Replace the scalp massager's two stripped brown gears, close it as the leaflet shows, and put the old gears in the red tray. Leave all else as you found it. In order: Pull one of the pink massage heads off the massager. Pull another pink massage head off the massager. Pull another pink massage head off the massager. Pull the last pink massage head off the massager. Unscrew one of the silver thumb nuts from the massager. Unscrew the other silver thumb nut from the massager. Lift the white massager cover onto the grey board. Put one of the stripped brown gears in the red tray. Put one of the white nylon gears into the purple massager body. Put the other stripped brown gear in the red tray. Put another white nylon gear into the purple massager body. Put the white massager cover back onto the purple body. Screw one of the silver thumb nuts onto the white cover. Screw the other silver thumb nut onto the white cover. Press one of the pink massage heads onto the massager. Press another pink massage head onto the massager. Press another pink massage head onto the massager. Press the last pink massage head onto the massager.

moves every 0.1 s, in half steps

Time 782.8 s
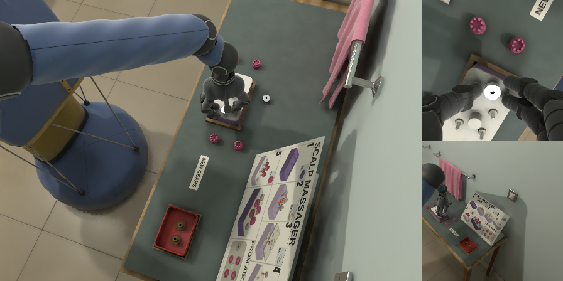C568 R500756380501600500400501493029t500474677i515525678m485525678e416611330

R498498502500394500500e488474546
R498498500500394500500
R498498502500394500500e489476552
R498498502502394500500
R500496502502394500500e491482551
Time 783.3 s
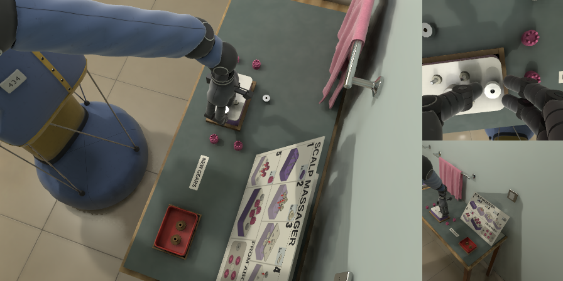C568 R499756380500600501450501413029t500474677i515525678m485525678e412603343

R500498500500396500500
R500496502500404500500e497496525
R498498502500412500500e504504499
R500498498502414500500e504506491
R498498500500414500500e506506490
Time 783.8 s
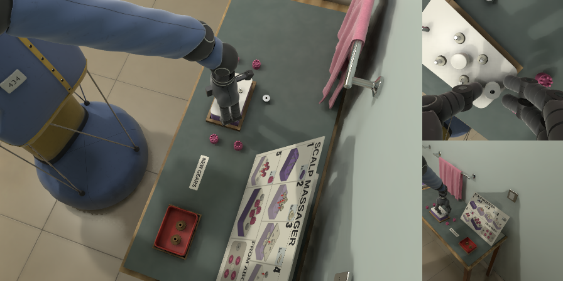C568 R499757380499600501542501409029t500474677i515525678m485525678e411601350

R498496502500420500500e505508487
R498498502500432500500e508510480
R498498500500448500500e511512475
R500498500500472500500
hold
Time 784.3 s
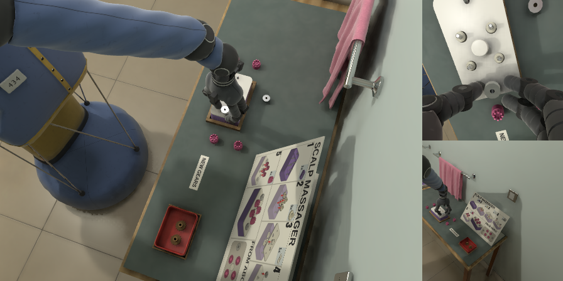C568 R499756380499600501578501438029t500474677i515525678m485525678e412602345

hold
hold
R498498502t500505500i500495500m500496500
R498498502e507510486
Rt500505500i500495500m500495500
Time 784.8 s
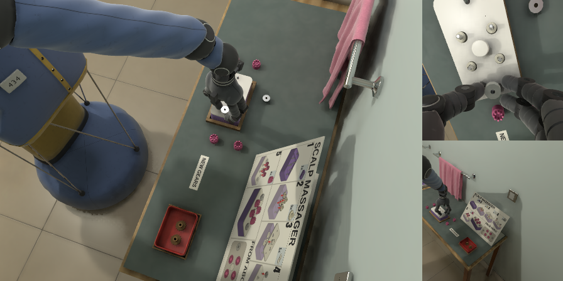C568 R499756380499600501578501438022t500477677i515522678m485522678e412603345

Rt500505500i500495500m500495500e505508487
R498496502t500500499i500495500m500496500
Rt500499500i500495500m500495500
Ri500495500m500495500
Ri500495500m500495500
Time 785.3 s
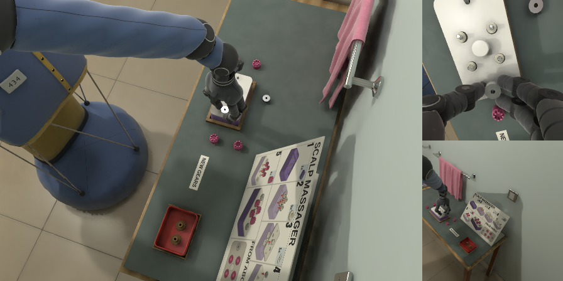C568 R499756380499600501578501438015t500477677i515515678m485515678e412603343

Ri500499500m500495500
Rm500495500
R498498502500506500500t500504499i500497499m500498499e507510486
R498498502500526500500t500507498i500494498m500497498e516524453
R498498502500550500500e523538429
R498498500500578500500t500507498i500494498m500495498
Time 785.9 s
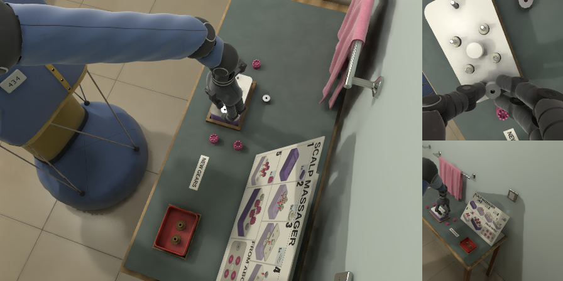C568 R499756380499600501570501428012t500479677i515513678m485513678e414607335

R498498500498598500500t500507497m500494497
R498498502498606500500t500508496i500493497
R499498504500606500500t500509497
R498498502500606500500t500508497m500494498
R498498502498606500500
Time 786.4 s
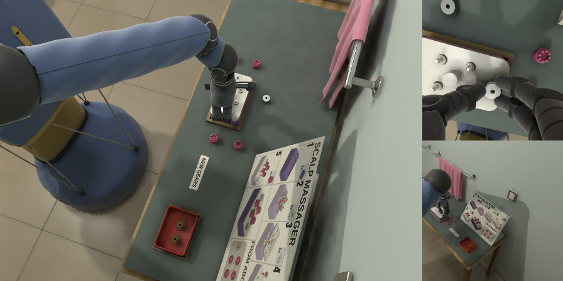C568 R499756380500600502477502403011t500479676i515513678m485513677e419616321

R498498502498608500500e518538469
R498498502500608500500
R498498502500606500500
R498498502500606500500e519540473
R498498502498606500500
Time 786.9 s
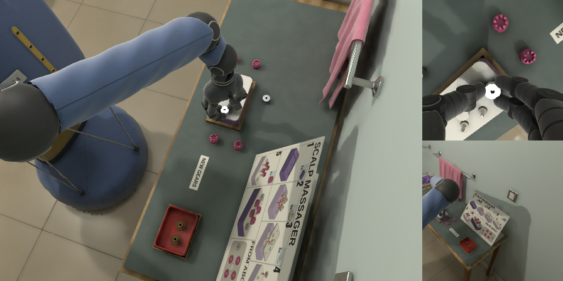C568 R499756380501600501410501456011t500479676i515512678m485513678e422626312

R498498502498604500500
R498498502500596500500
R498498502500590500500e510528488
R498498502500590500500e507518496
R498498502500596500500
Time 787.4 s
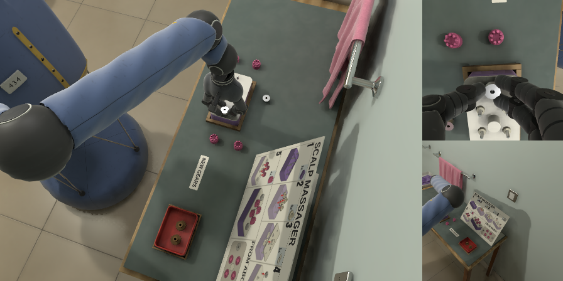C568 R500756380501600500414501551011t500479676i515512678m485512678e425634307

R500498502500600500500e515536484
R498498502500602502500
R498498502500602502500
R498498502500600500500e513536487
R498498502498602500500
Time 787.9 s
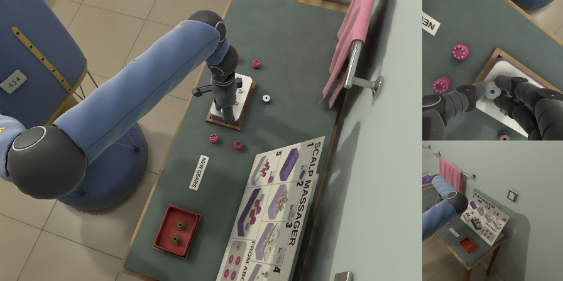C568 R500757380500600500489500599011t500479676i515512678m485513678e428643302

R498498502498602500500
R498498502500602500500e510536490
R498498502500602500500
R498498502500602500500
R498498502500602500500e510530492
